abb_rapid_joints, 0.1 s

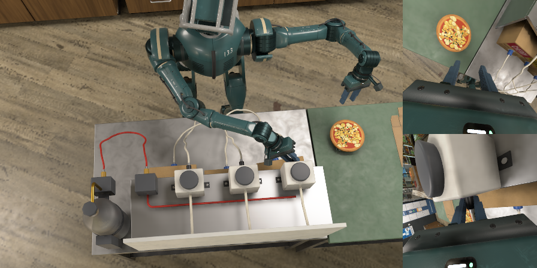R joints 88 -20 -67 44 -112 58 -108, 571 274 221, 39 62 -68, -2 -73 -68, 18. L joints 128 101 -93 98 100 -104 21, 340 533 243, 35 -18 -92, 27 -92 29, 44. Torso joints 316. Base. Camera 1005 -98 1804, -35 1 -94, 10 100 -2
T_ROB_R: MoveAbsJ [88.2,-20.4,-66.6,44.1,-112.0,57.8,-107.8], vmax, fine, tool0;
T_ROB_R: g_MoveTo 18.4;
T_ROB_L: MoveAbsJ [127.7,101.0,-93.4,98.5,99.5,-103.7,20.8], vmax, fine, tool0;
T_ROB_L: g_MoveTo 44.4;
Set_torso [315.8];
Set_base [0.0,0.0,0.0];

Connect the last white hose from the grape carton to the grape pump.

T_ROB_R: MoveAbsJ [88.1,-20.2,-66.7,44.5,-112.1,57.9,-107.6], vmax, fine, tool0;
T_ROB_R: g_MoveTo 37.4;
T_ROB_L: MoveAbsJ [127.7,101.0,-93.4,98.5,99.5,-103.8,20.9], vmax, fine, tool0;
